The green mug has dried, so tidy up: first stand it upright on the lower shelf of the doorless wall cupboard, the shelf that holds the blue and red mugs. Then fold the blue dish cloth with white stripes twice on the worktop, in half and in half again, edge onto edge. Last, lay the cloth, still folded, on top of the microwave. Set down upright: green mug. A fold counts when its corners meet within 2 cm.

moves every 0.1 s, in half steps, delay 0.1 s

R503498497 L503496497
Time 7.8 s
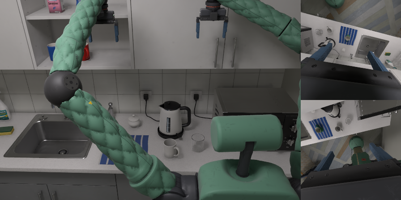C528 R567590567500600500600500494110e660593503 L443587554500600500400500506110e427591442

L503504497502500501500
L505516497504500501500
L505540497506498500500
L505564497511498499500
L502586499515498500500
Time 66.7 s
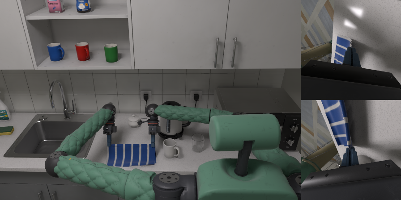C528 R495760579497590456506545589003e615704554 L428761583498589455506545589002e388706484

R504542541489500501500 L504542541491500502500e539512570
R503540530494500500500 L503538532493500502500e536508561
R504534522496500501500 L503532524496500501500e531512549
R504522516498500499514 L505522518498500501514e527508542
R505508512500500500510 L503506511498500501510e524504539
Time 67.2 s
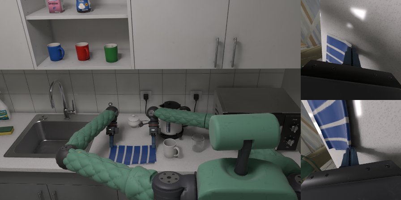C528 R495771589497586448506552585003e608711552 L428771593497586449505551586002e396708498

R503492509500500500515 L503490511500500500515
R502476513504500501500 L504474514504500499500
R502470515510500501509e471478498 L504468514511500499513
R504464516519500499500 L504464516519500499500
R504464514528500498503 L502464513528500498503
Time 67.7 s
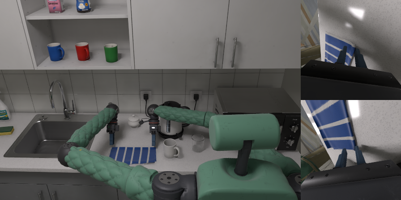C528 R495768593497588452506548587026e606709553 L429768597497588452505548588025e397706500

R503478503536500498500 L503478505536500498500
R502494494539500497504 L500494492538500499504
R502502488539500497500e508472502 L502502488538500499500
R501502490539500497500e505466504 L501502490539500497500
R501502490530500499500 L501502490530500497500
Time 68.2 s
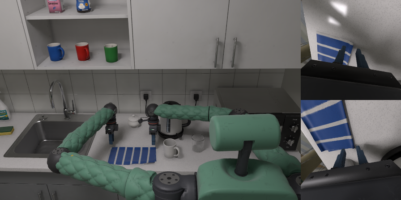C528 R496765593499598482506518598033e613698554 L429765597498598482506518598032e390704488

R500500492521500498500 L500500492523500499500
R503498497513500500500 L503498497513500500500
R502498499504500501505 L505496497504500499505
L502496499
R503496497500500500497 L501496498500500500497
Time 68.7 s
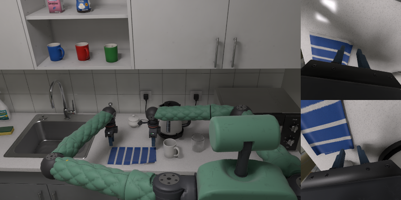C528 R495766592500600496506504600038e616693555 L429766596499600496506504600037e386704479

hold
hold
hold
R502498499 L503496497
hold
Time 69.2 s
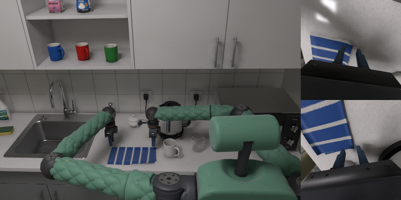C528 R495766592500600496506504600035e616693555 L428766596499600496506504600034e386704479

hold
R501496496
hold
R501494496
hold
hold
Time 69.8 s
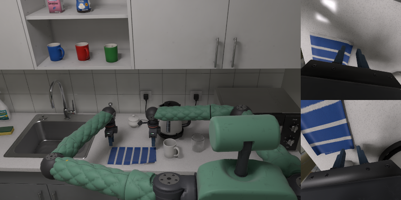C528 R495766592500600496506504600035e616693555 L429766596499600496506504600034e386704478

hold
R502508501 L502506499498500499500e509504519
R501522504 L502520499496500499500e509504519
R500536506 L502534499496500499500
R498542506 L503542497496500501500
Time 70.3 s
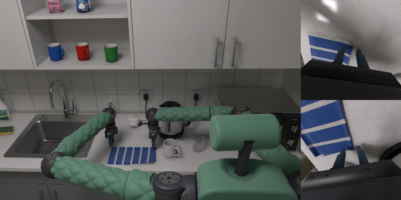C528 R495769593500600496506504600035e615694555 L429769596500600495506505600034e386703479

R499534504 L503534497
R501524498 L503522497
L503508497
R503504497
hold
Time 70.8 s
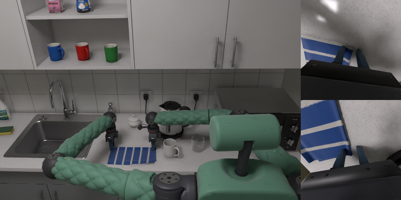C528 R495775593500600496506504600034e614699554 L429775596499600494506506600034e387705480

L503504497498502499500
hold
hold
R501504498502500501465 L503504497498500499466
hold
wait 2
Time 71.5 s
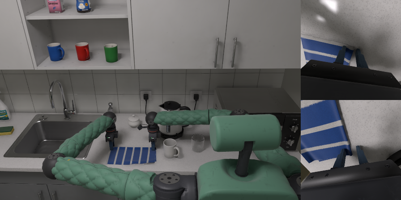C528 R495775594500600496506504600022e614699554 L429775596500600494506506600019e387705481

hold
hold
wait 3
R504494493 L502492494
R504480487 L502478488
R501454477e492476500 L501452477
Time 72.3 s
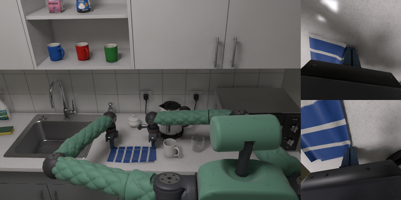C528 R495775593500600496507504600002e614699554 L429775596500600493506507600002e387705481

R500426466 L500424466502500501500
R500408458498500499500 L500406458
R503408455 L501408454
R501410454e495460496 L501410454500500500500
R499414449 L500416452
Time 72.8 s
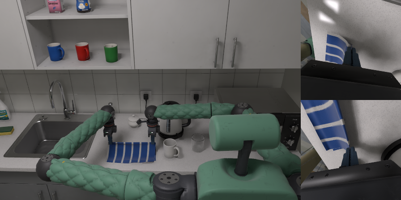C528 R494758585500600496506504600002e617689555 L428758588500600494506506600002e383701472

R498424437498500499500 L498424445
R501434429496500501500 L498430439498500499500
R501446427e497478497 L499444433
R501458429 L499456433498500501500
R499472433 L499472435
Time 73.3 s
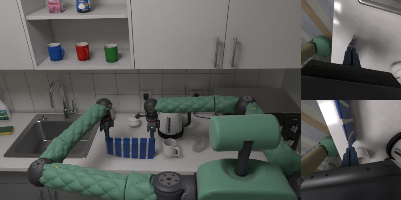C528 R494739568499600494506506600002e620676554 L428738572500600494506506600002e379696457

R501486442 L498484443
R499492454 L499492454498500499500
R500494466 L502494467
R501496482 L501496482
hold
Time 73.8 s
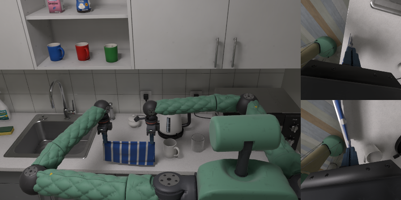C528 R493736556499600494506506600002e620675554 L427736560499600493507507600002e377695449

hold
hold
L501496496
hold
L501496496
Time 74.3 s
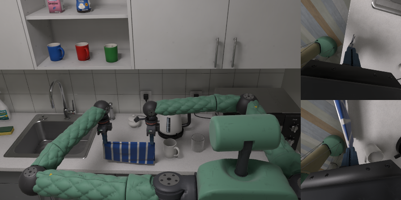C528 R493736555499600494506506600002e620675554 L427736560499600493507507600002e377695448

hold
hold
hold
hold
hold
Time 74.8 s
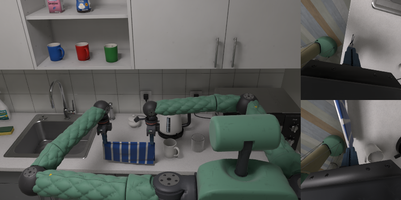C528 R493736555499600494506506600002e621675554 L427736560499600493507507600002e377695448

hold
hold
hold
hold
R501498484 L501496484
R499498468498500499500e482502499 L501498469
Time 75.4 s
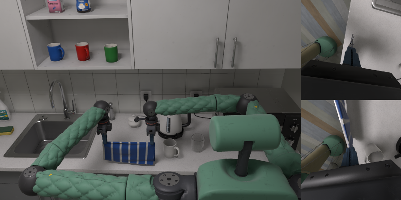C528 R493736555499600494506506600002e621675554 L427736559499600493507507600002e377695448

R499498448e482502499 L499500449
R499500435498500499500e484508499 L498502437498498499500
R498510430496498501500e483518501 L498508432496498501500
R499518441492498500500e485524502 L499518441494500500500
R501532477487500500500 L501530475489500501500
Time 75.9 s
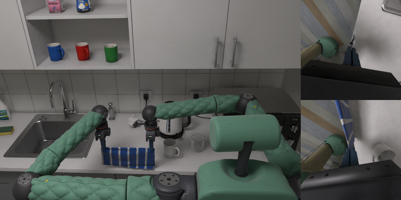C528 R492737543500600492506508600002e619675554 L426737547499600492506508600002e376693436

R502542513485500500500 L502540513485500502500
R506536550485500502500 L506534550485500502500
R507524567485500502500 L505524566485500502500
R508516571487500502500 L506514571485500502500
R508516571487500500500e487536500 L507514573485500502500e519516610
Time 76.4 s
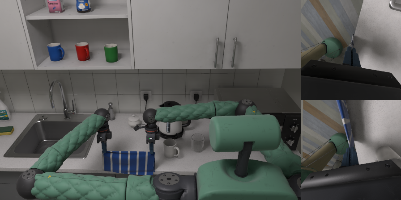C528 R493746548499598479506521598002e620686555 L426746552499598480506520598002e377696447

R508520569485500502500e479536500 L508520569487500502500
R506526569485502502500 L506524569485500502500e530518607
R508536571483502501500 L506536571483500501500e535522611
R506538571483500501500 L507536573482500503500
R507542567483500501500 L507540567484500504500
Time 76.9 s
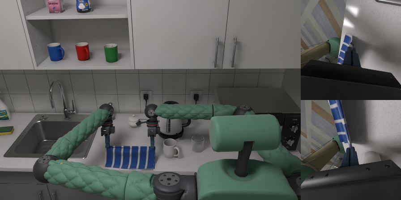C528 R494753567498594466506534594002e618695555 L427753572499594466505535594002e383700472

R506538562483500501500 L506538562485500502500
R507538554487500500500 L505538554485500502500
R505540545489500501500 L504538547489500501500
R504542537491500502500e445536488 L503540539491502502500
R503538530494500500500 L503540530493500502500
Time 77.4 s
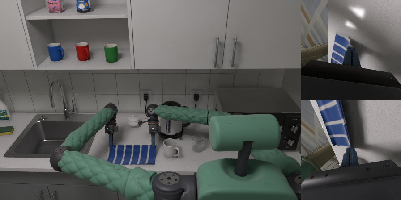C528 R495764584497588452505548588002e611707554 L429764588498588452505548588002e392705493

R504532522496500501500 L504532522496500501500
R506526516496500501515 L504524516498500501500
R505506512498500499510 L502510507
R502490507502500501522
R502480509506500500500
